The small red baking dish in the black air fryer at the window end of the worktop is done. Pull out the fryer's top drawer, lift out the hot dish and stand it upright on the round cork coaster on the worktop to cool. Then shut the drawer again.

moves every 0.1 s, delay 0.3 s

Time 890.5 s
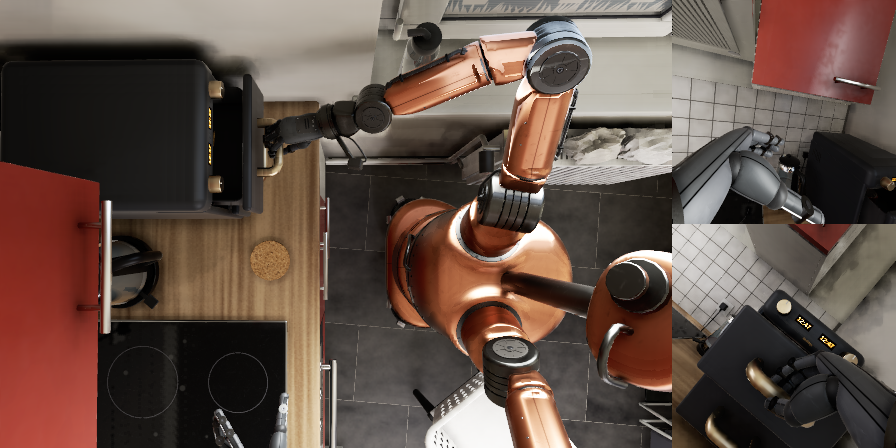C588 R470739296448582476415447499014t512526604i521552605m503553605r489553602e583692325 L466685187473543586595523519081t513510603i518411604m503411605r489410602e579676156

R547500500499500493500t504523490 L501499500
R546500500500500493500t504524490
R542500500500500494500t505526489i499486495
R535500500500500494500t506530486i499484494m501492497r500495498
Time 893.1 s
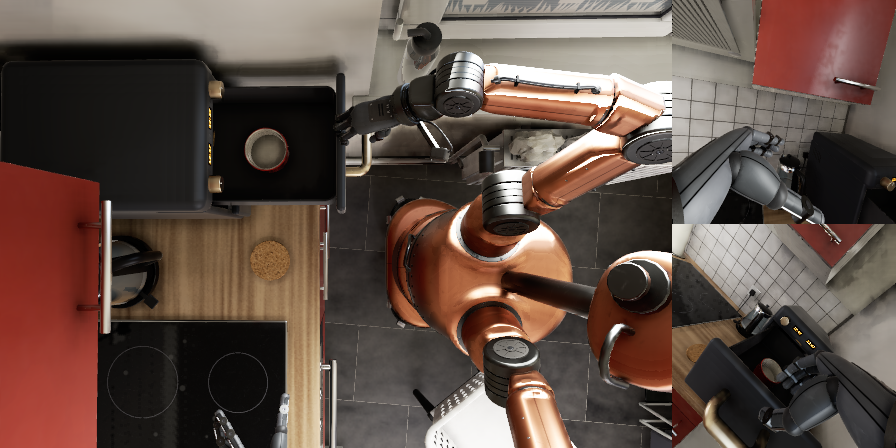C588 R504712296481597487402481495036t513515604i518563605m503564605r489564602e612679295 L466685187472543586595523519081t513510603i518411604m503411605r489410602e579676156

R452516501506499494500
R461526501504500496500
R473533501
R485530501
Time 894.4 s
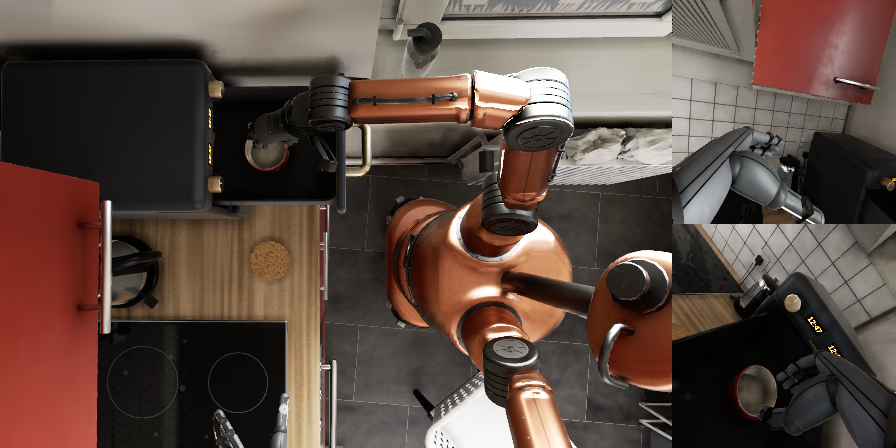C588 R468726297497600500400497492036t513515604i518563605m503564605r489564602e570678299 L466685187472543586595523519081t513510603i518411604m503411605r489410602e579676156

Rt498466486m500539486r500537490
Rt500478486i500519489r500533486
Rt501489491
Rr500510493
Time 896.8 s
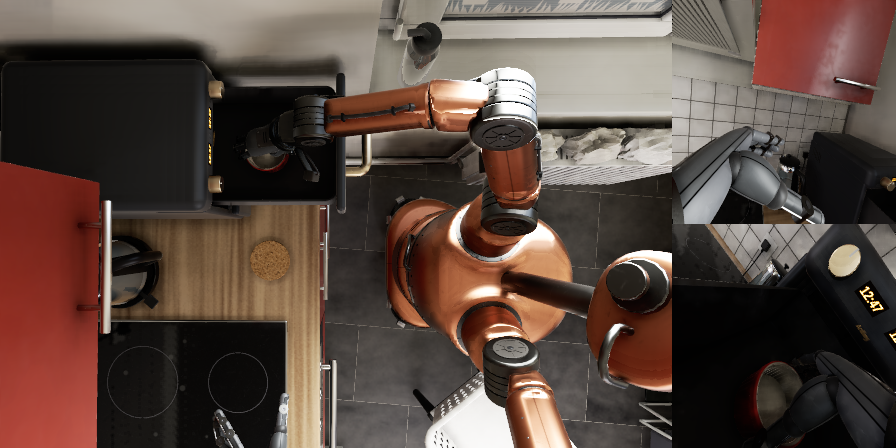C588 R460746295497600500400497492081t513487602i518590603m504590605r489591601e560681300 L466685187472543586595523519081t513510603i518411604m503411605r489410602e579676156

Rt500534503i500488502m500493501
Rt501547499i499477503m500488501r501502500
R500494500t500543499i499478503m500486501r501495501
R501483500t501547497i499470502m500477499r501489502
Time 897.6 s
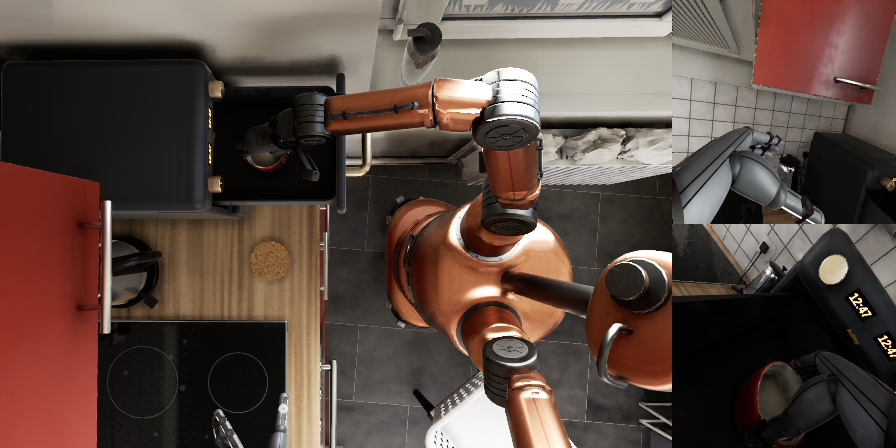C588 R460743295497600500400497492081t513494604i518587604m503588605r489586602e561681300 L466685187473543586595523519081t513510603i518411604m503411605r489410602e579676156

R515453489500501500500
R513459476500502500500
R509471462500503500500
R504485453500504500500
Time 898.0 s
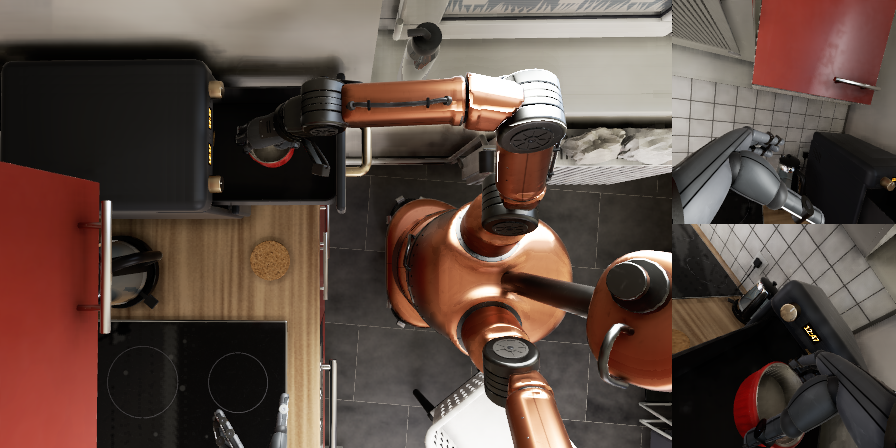C588 R466721294496600500400496492081t514492604i517585605m503587605r489584602e568678298 L466685187472543586595523519081t513510603i518411604m503411605r489410602e579676156

R501495448501505500500
R500499447501506500500t498549497r502492501
R500500447500506500500
R500501447500506500500
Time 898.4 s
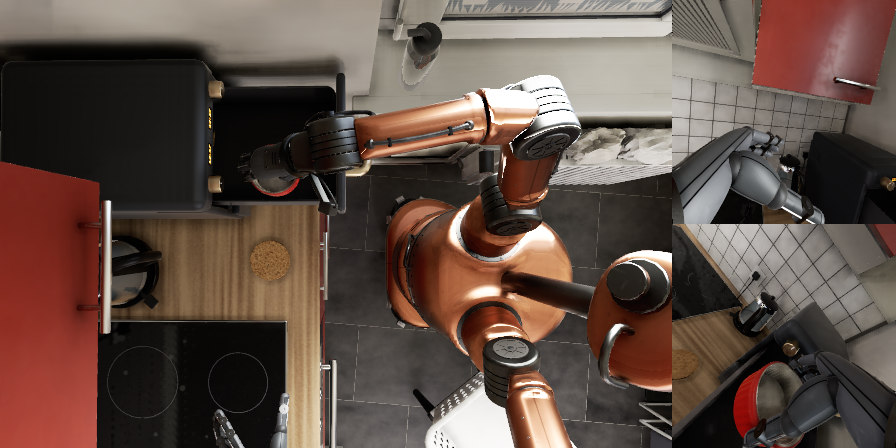C588 R469710277496600500400496498081t514492604i517585605m504587605r489584602e570676296 L466685187472543586595523519081t513510603i518411604m503411605r489410602e579676156

R498507450500506500500
R495518454500505500500
R493530464500505500500
R490541477500506500500e480507490
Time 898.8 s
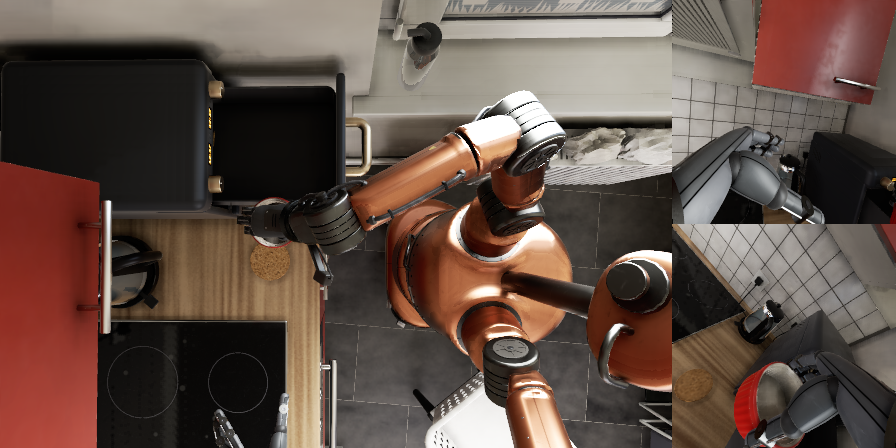C588 R469711253496600501400496507081t513492604i518585605m504587605r489584602e564676290 L466685187472543586595523519081t513510603i518411604m503411605r489410602e579676156

R488547488500506500500
R487550495499506500500
R488550497499506501500
R488549498500505501500
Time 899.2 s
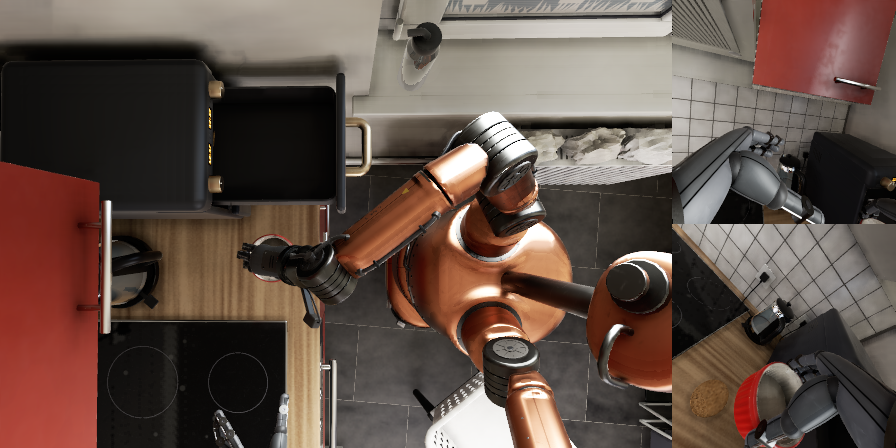C588 R466726239497600501401497516081t513492604i518585605m504587605r489584602e555678283 L466685187472543586595523519081t513510603i518411604m503411605r489410602e579676156

R488549498500505500500
R488550498500506500500
R488547498500506500500
R489541498500505500500
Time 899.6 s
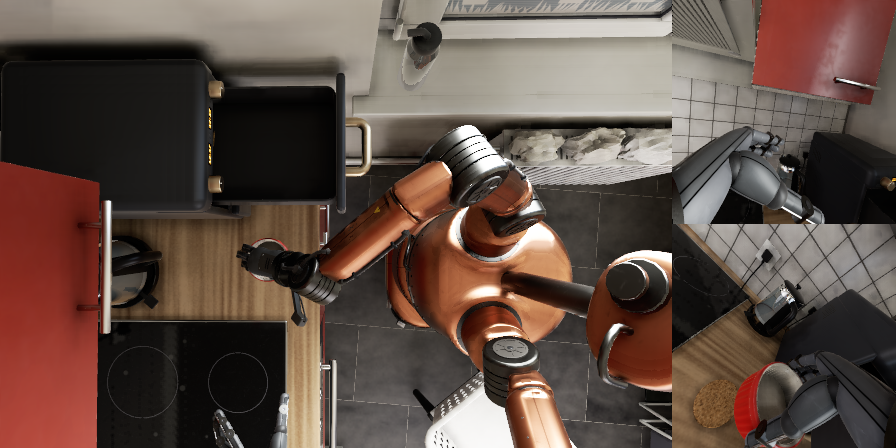C588 R460749238496600501403496524081t512492604i518585605m504587605r489585602e546682279 L466685187472543586595523519081t513510603i518411604m503411605r489410602e579676156

R492531499500503500500
R496519500500502500500
R498509500
hold
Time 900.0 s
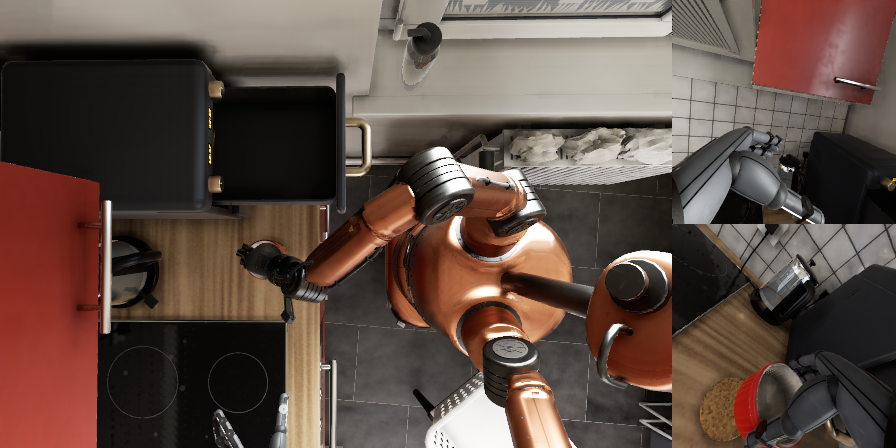C588 R454769237497600501405497532081t512492604i518585605m504587605r489585602e536688272 L466685187472543586595523519081t513510603i518411604m503411605r489410602e579676156

hold
hold
R500507499
R499516497
R499523496501501500500t500548498m500478499e489510494
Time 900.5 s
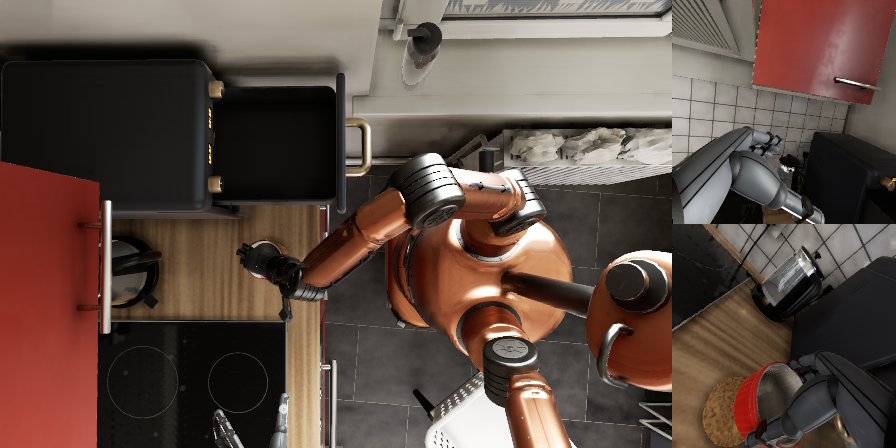C588 R453773237497600501406497533081t512492604i518585605m504587605r489585602e533691270 L466685187472543586595523519081t513510603i518411604m503411605r489410602e579676156

R499524496
R499522497
R499518497
R500513499
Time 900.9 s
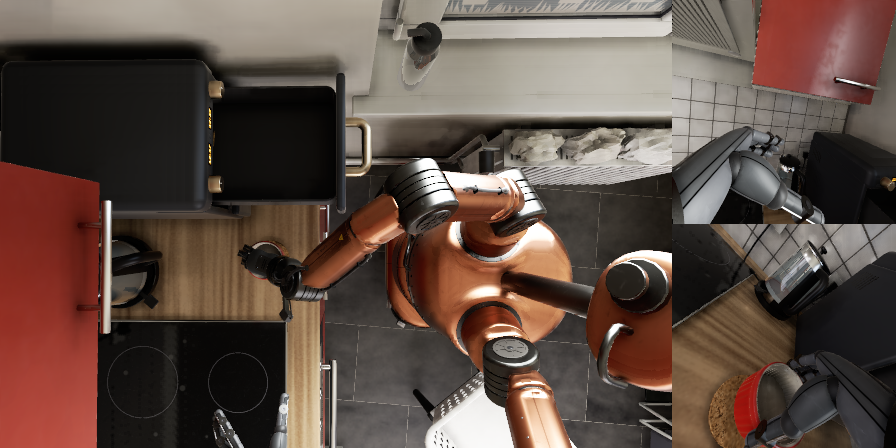C588 R453779236497600501406497533081t512491604i518585605m504587605r489585602e530693269 L466685187472543586595523519081t513510603i518411604m503411605r489410602e579676156

R501509500
R501504500
hold
hold
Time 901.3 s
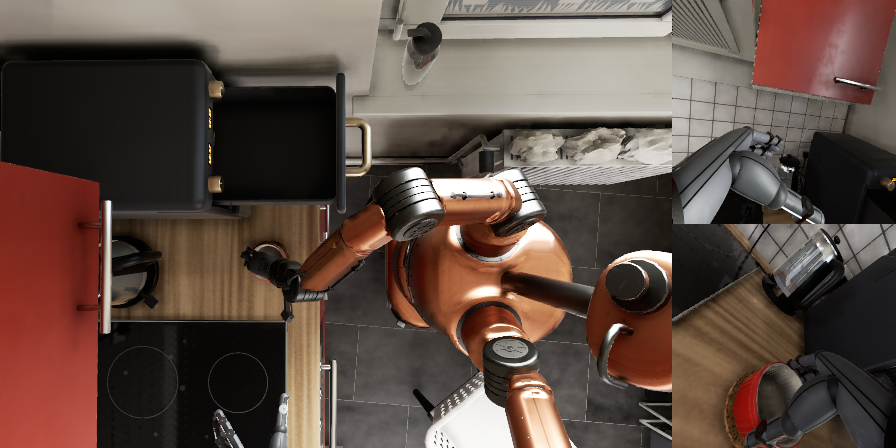C588 R452788235497600502406497534081t512491604i518585605m504587605r489584602e526697266 L466685187472543586595523519081t513510603i518411604m503411605r489410602e579676156

R500501500t500536501i499480502m500484500r501494501
Rt500512502i500493501m500494500r500498500
Rt500499500i500501500m500501500r500501500
Rt500498500i500503500m500503500r500503500
Rt500496499i500503500m500505499r500505500
Rt499489495i500512494m500512494r500513495
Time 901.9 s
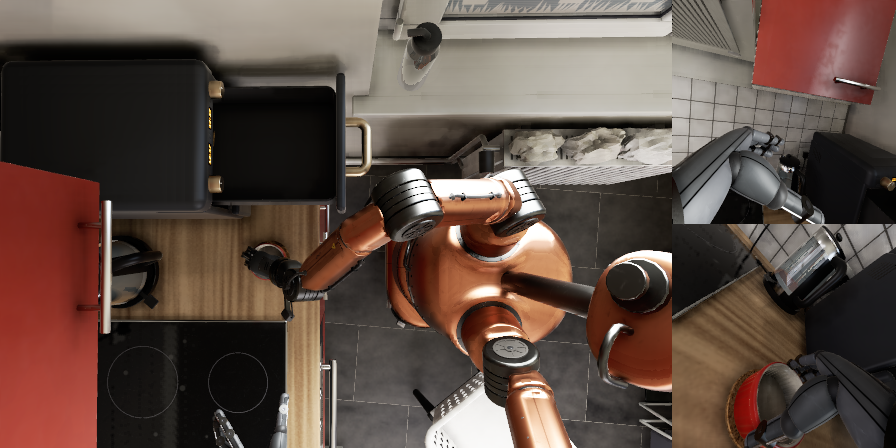C588 R452789235497600501406497534081t512490603i518586604m503587605r489585602e526698266 L466685187472543586595523519081t513510603i518411604m503411605r489410602e579676156

Rt498490494i500512492m500510494
Rt500493495i500513491m500506496
Rt501499499i500503497m500501500
Ri500498501
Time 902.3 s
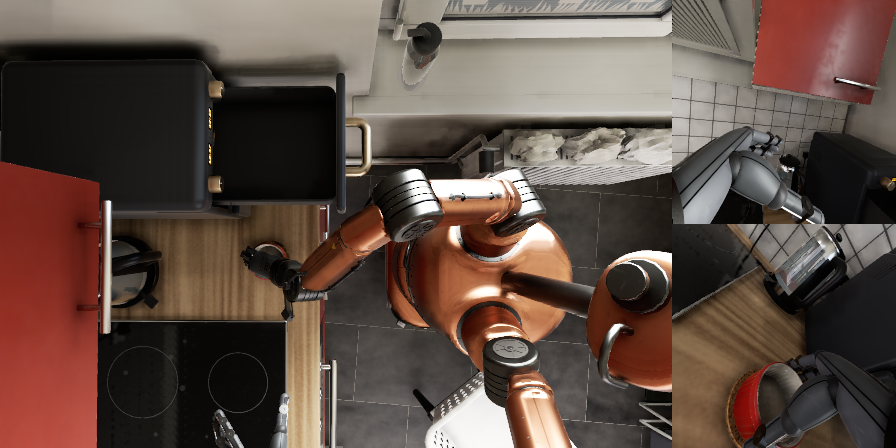C588 R453789235497600502406497534081t512482600i518594602m503595602r489594600e526698265 L466685187472543586595523519081t513510603i518411604m503411605r489410602e579676156

Rt501503501
hold
R500498500
R500487500
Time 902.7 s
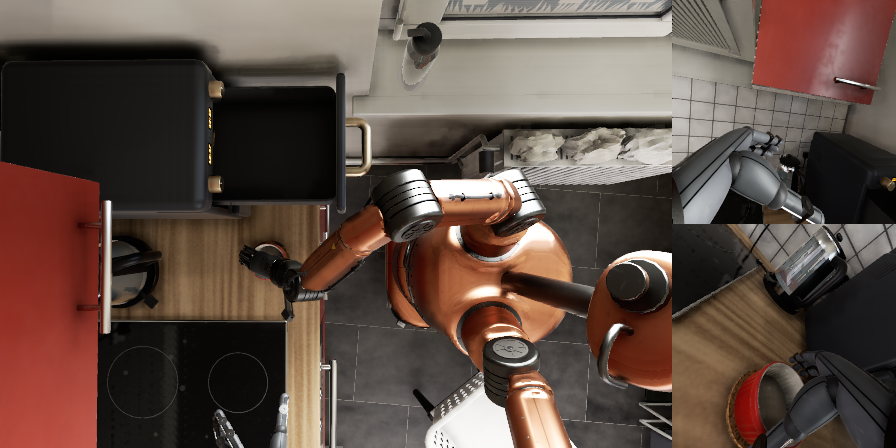C588 R453789235497600502406497534081t512479598i518600598m503599601r489599597e526698265 L466685187472543586595523519081t513510603i518411604m503411605r489410602e579676156

R501475500
R504463502500499501500
R506454503500497502500
R511449505500495503500
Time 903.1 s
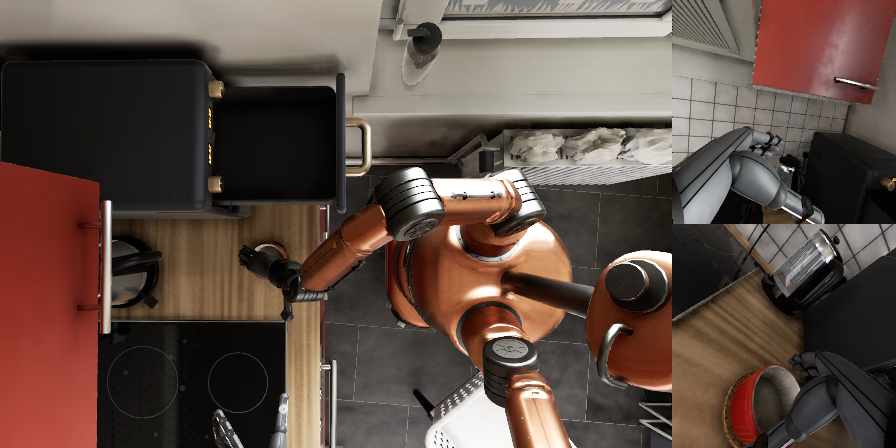C588 R452786235497600501406497534081t513481599i518598599m503599601r489599597e527697266 L466685187473543586595523519081t513510603i518411604m503411605r489410602e579676156

R515448507500494504500
R516448507500494504500
R516448507500494504500
R516448507500493504500
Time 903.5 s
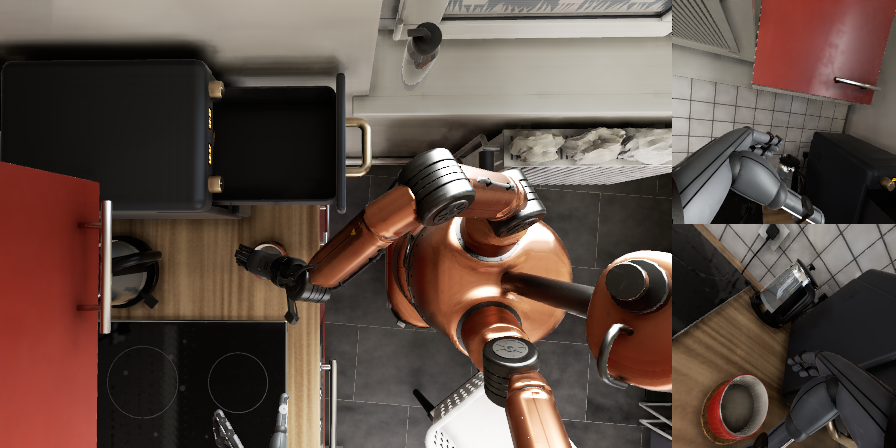C588 R456765237493600501404493529081t513481599i518598599m503599601r489599597e536688272 L466685187473543586595523519081t513510603i518411604m503411605r489410602e579676156

R516448508500493504500
R516449510500494504500
R517450512500494504500
R519454519501494504500
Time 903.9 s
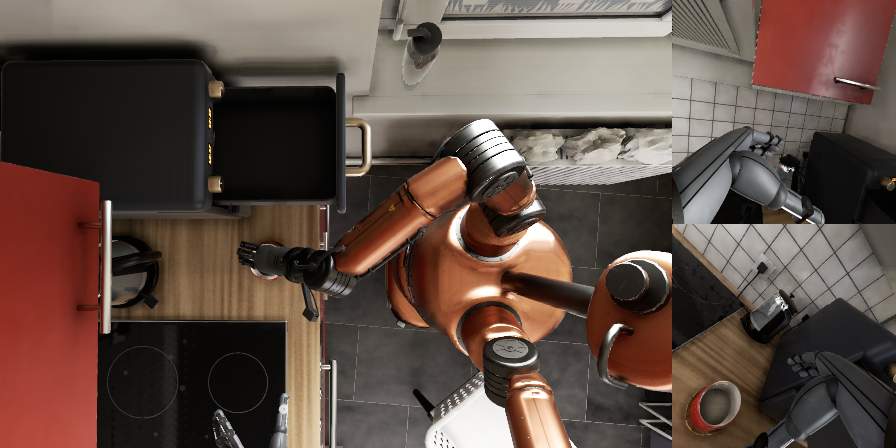C588 R463742240486599500403486519081t513481599i518598599m503599601r489599597e551679281 L466685187473543586595523519081t513510603i518411604m503411605r489410602e579676156

R521460527501494504500
R522471537500494504500
R522480545500493504500
R522487549500493505500
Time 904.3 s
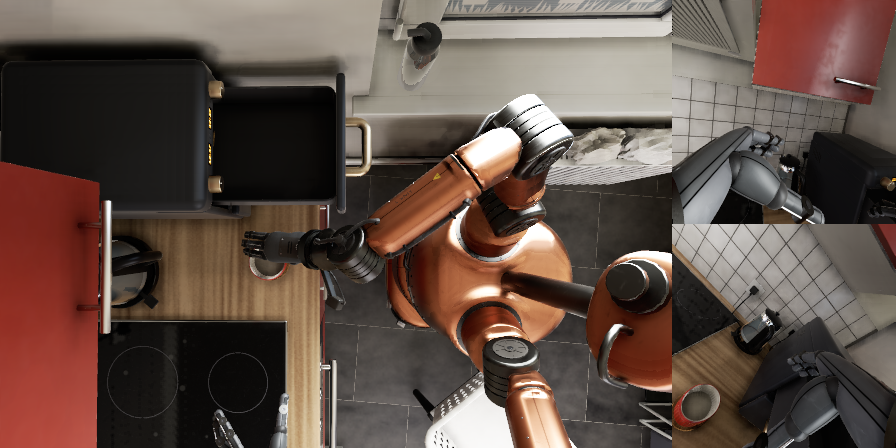C588 R471721247479598499403479509081t513481599i518598599m503599601r489599597e566675289 L466685187473543586595523519081t513510603i518411604m503411605r489410602e579676156

R522491549500494505500
R522493549500494504500
R523493549500493504500
R526494547500493504500
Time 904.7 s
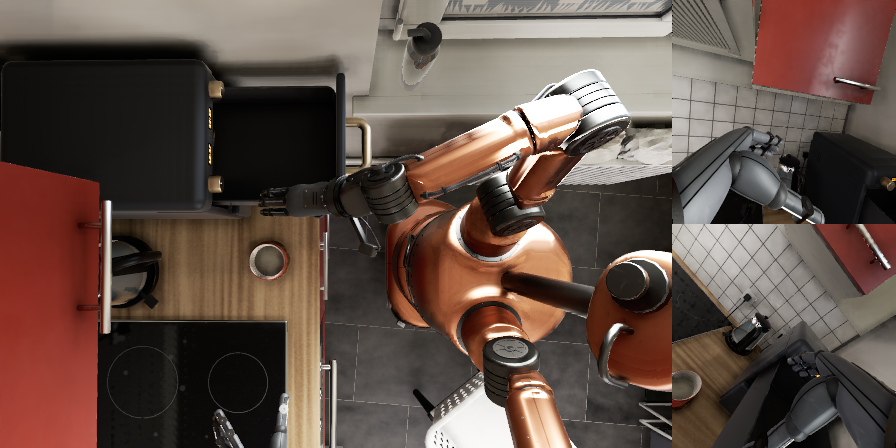C588 R480713267472596497404472499081t513481599i518598599m503599601r489599597e586675297 L466685187473543586595523519081t513510603i518411604m503411605r489410602e579676156

R531496545501494504500
R539499537501494504500
R545503527501493504500
R550507516500493504500
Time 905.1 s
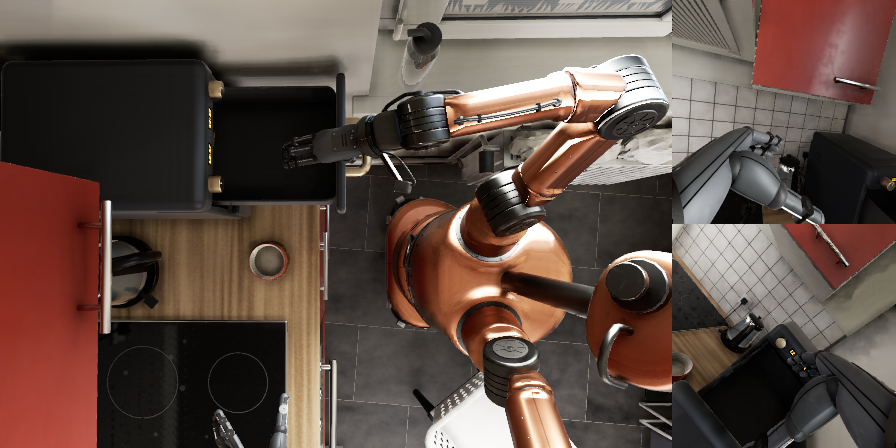C588 R489710286467594494406467491081t513481599i518598599m503599601r489599597e603680304 L466685187473543586595523519081t513510603i518411604m503411605r489410602e579676156

R550513506500494504500
R541524501500495503500
R528535499500497501500
R513541499e517522504
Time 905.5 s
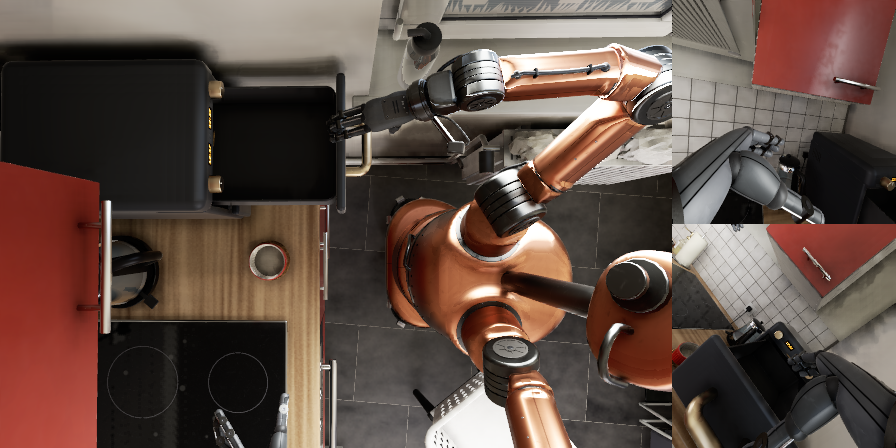C588 R511712299460591490411459481081t513481599i518598599m503599601r489599597e623694313 L466685187473543586595523519081t513510603i518411604m503411605r489410602e579676156

R503541500e507512504
R499533500e502504502
R498522500501499500500e500501501
R499511500
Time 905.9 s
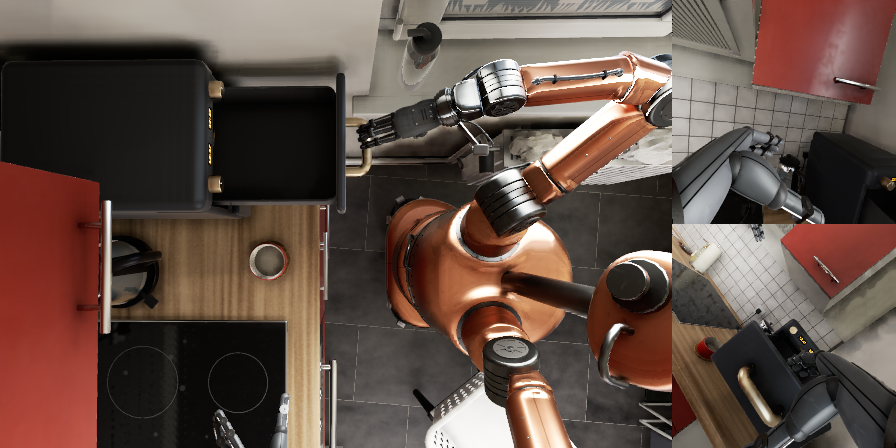C588 R521728299459590489412457478081t513481599i518598599m503599601r489599597e637708316 L466685187473543586595523519081t513510603i518411604m503411605r489410602e579676156

R500503500500500500500
hold
hold
R492500500500501500500
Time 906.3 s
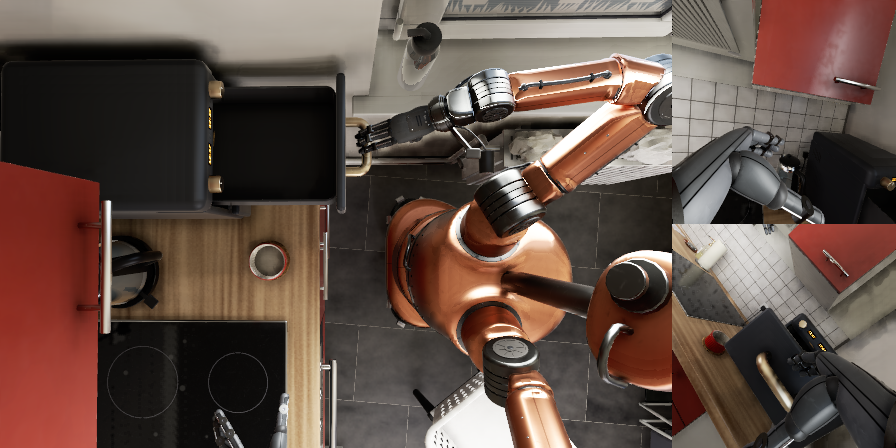C588 R521736299459591489413457477081t513481599i518598599m503599601r489599597e637710316 L466685187472543586595523519081t513510603i518411604m503411605r489410602e579676156

R484500499500502501500
R479501499500503502500
R475501499500503503500
R467501498500504503500
R457502498499505504500r500502499
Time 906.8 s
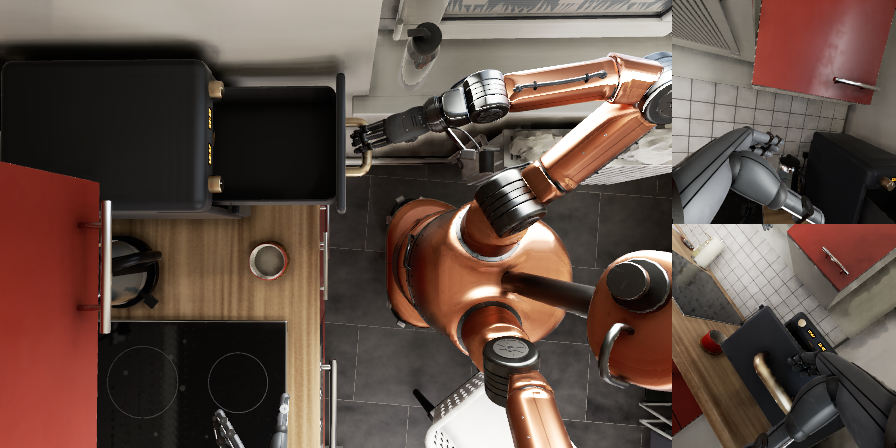C588 R518736298458590490412457478081t513481599i518598599m503599601r489599597e634706316 L466685187472543586595523519081t513510603i518411604m503411605r489410602e579676156

R452502498499506504500
R451502498500506504500r499503499
R451502498500506505500
R452502498499506505500m500501499r499504499
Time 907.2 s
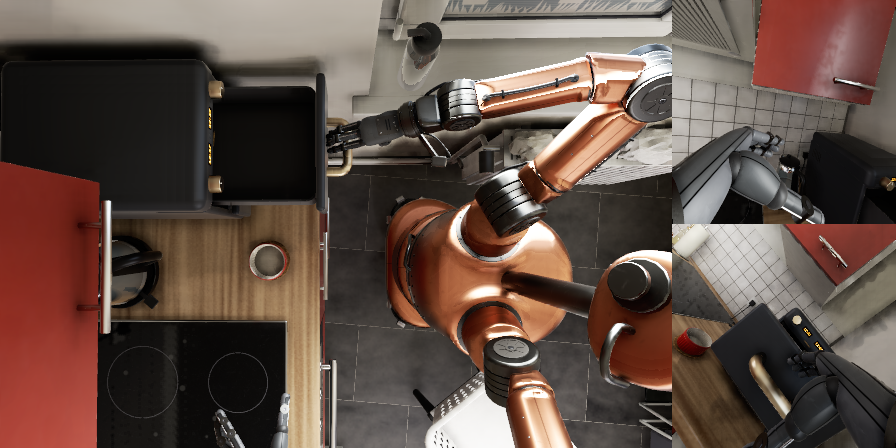C588 R506737298454588492413453483081t513481599i518598599m503598601r490596598e620693314 L466685187472543586595523519081t513510603i518411604m503411605r489410602e579676156

R452502498499505504500r499504498
R452502498500505504500
R456502498500505504500
R463501498500505504500
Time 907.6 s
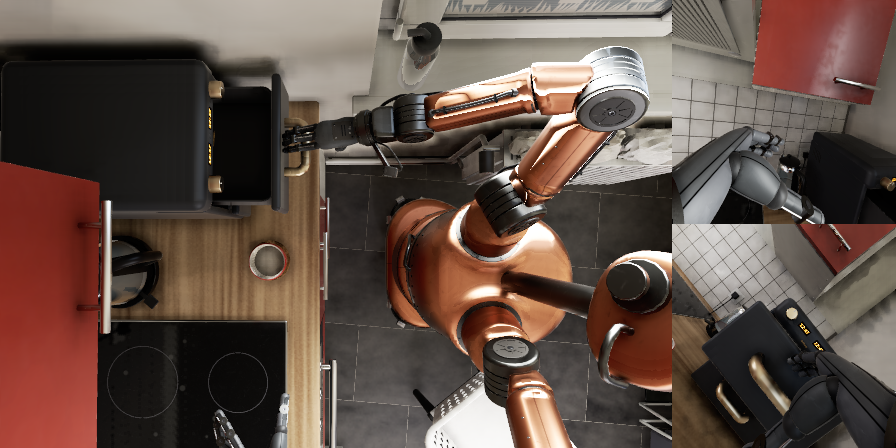C588 R484738297448585495415447491081t513481599i518598599m504597601r490597598e596680307 L466685187472543586595523519081t513510603i518411604m503411605r489410602e579676156

R473501499
R482500500500501501500
R487500500m499501500
R489500499r500501500
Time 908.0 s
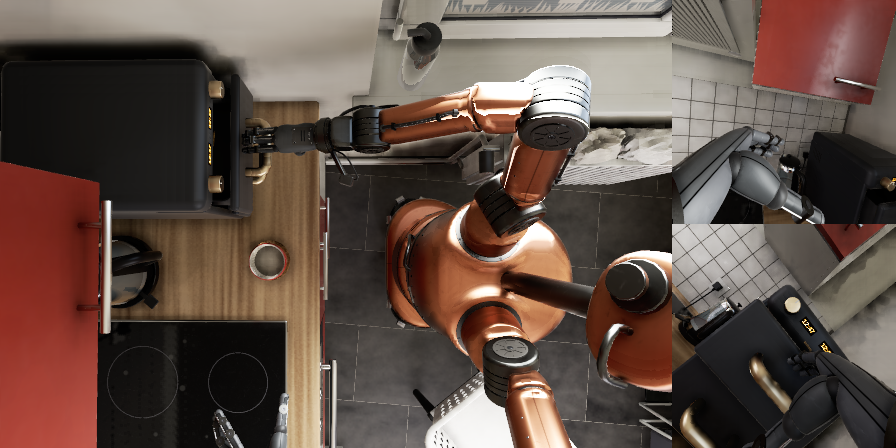C588 R462738295442582499418442498081t513481599i518598599m504598600r489599597e575677299 L466685187472543586595523519081t513510603i518411604m503411605r489410602e579676156

R493500499
Rr500499501
R499501500500500500500m500501500r500499500
hold
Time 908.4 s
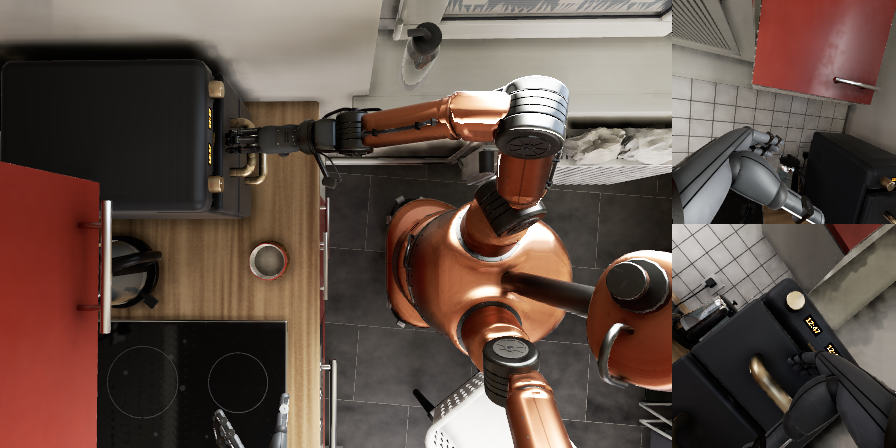C588 R455739295441581499419441499081t513481599i518598599m503598600r489601596e568677296 L466685187472543586595523519081t513510603i518411604m503411605r489410602e579676156

hold
R507496500
R516492500m501502500
R527486500m501500500
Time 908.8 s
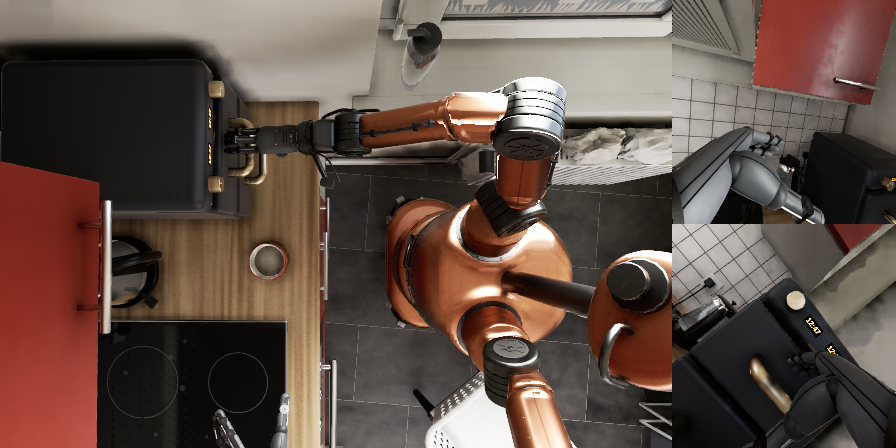C588 R455738295441580499420441499081t513481599i518597600m503597601r489599597e568677295 L466685187472543586595523519081t513510603i518411604m503411605r489410602e579676156

R534482500
R534482500m500499500
R530485499
R522489499
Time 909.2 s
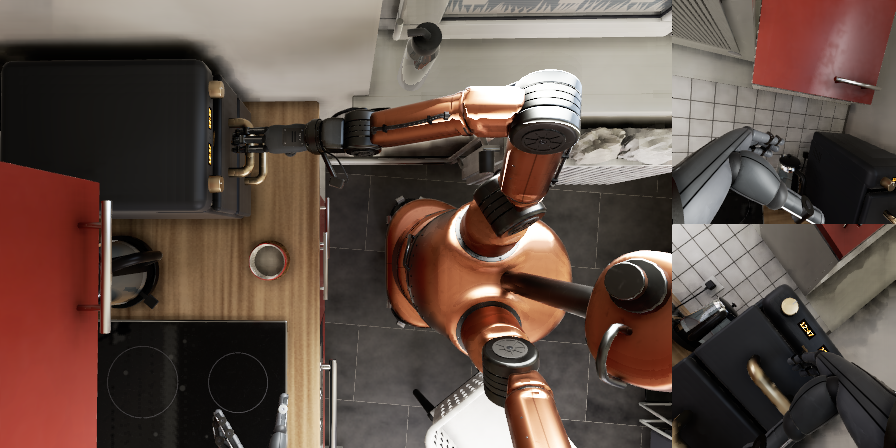C588 R461735295441581499419441499081t513481599i518598599m504599601r489599597e576677299 L466685187473543586595523519081t513510603i518411604m503411605r489410602e579676156

R514492499
R506496500
hold
R500500500
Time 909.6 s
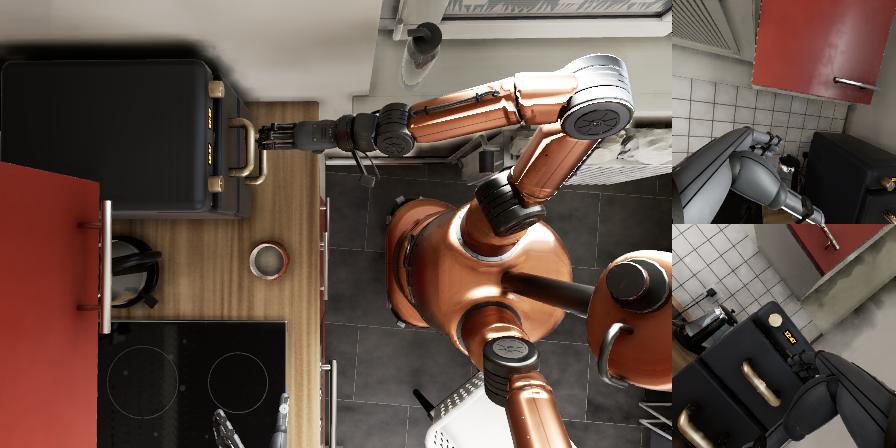C588 R473729295441581499419441499081t513481599i518598599m504598600r489599597e593679304 L466685187473543586595523519081t513510603i518411604m503411605r489410602e579676156

hold
hold
hold
hold
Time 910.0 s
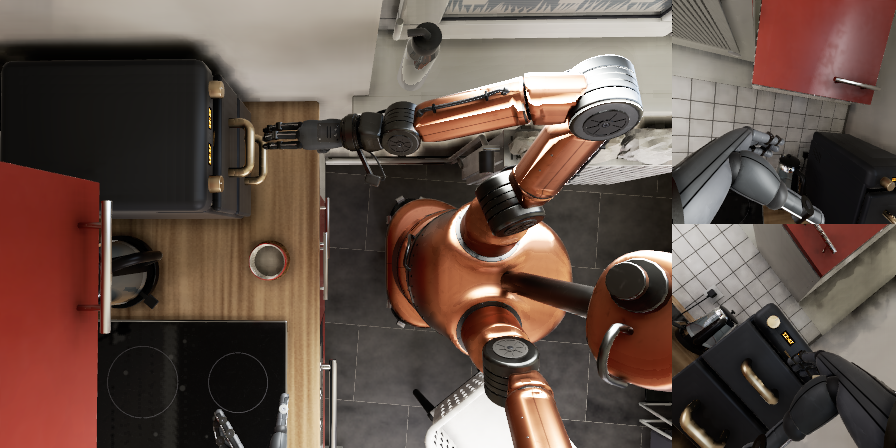C588 R476727295441581500419441499081t513481599i518598599m504598600r489599597e595679304 L466685187473543586595523519081t513510603i518411604m503411605r489410602e579676156

hold
hold
hold
hold
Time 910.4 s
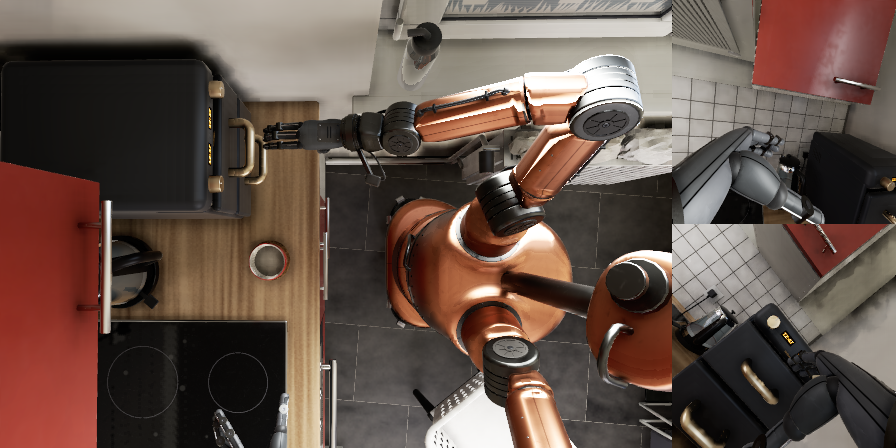C588 R476727295441581500419441499081t513481599i518598599m504598600r489599597e595679304 L466685187472543586595523519081t513510603i518411604m503411605r489410602e579676156

hold
hold
hold
hold
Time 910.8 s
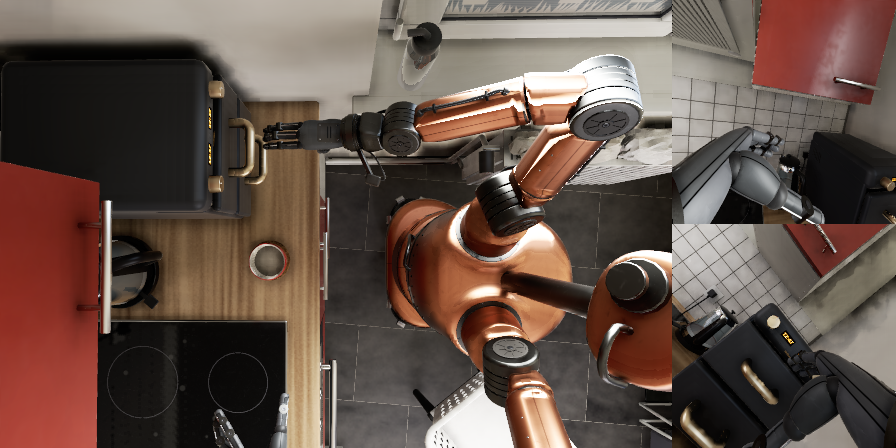C588 R476727295441581499419441499081t513481599i518598599m504598600r489599597e595679304 L466685187472543586595523519081t513510603i518411604m503411605r489410602e579676156

done
